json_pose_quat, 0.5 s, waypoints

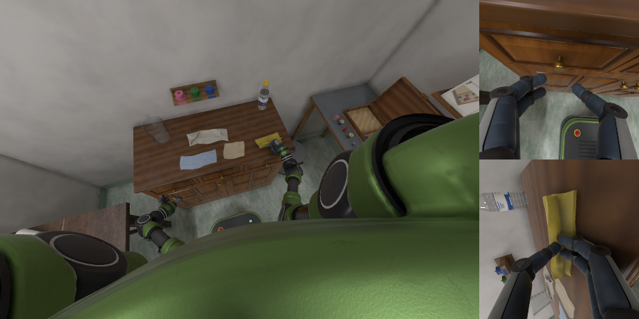R 525 -356 181, 86 11 -50, -50 -7 -87, 0, tips 0 -5 146, 12 8 146, -12 7 146. L 379 316 91, 64 0 -76, 0 -100 0, 39, tips 0 29 145, 12 -27 146, -12 -28 146. Base. Camera 90 -17 1052, 40 -11 -91, -27 -96 0
{"right": {"position": [0.525, -0.356, 0.181], "rotation": [0.373, -0.650, 0.572, -0.332], "gripper": 0.000, "thumb": [0.000, -0.005, 0.146], "index": [0.012, 0.008, 0.146], "middle": [-0.012, 0.007, 0.146]}, "left": {"position": [0.379, 0.316, 0.091], "rotation": [0.000, 0.939, 0.000, 0.343], "gripper": 0.039, "thumb": [0.000, 0.029, 0.145], "index": [0.012, -0.027, 0.146], "middle": [-0.012, -0.028, 0.146]}, "base": [0.000, 0.000, 0.000]}

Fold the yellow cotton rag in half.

{"right": {"gripper": 0.001, "thumb": [0.000, -0.013, 0.144], "index": [0.012, 0.014, 0.146], "middle": [-0.012, 0.014, 0.146]}, "left": {"position": [0.396, 0.317, 0.077], "rotation": [0.001, 0.939, 0.000, 0.343], "middle": [-0.012, -0.027, 0.147]}}
